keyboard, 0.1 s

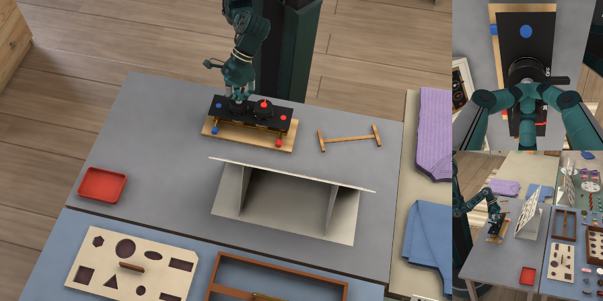R -2 1169 918, 0 100 0, 71 0 71, 0, tips 0 -6 152, 6 3 153, -6 3 152. Base. Camera 1321, -3 85 53, 100 3 0

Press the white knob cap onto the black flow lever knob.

> f2 z13
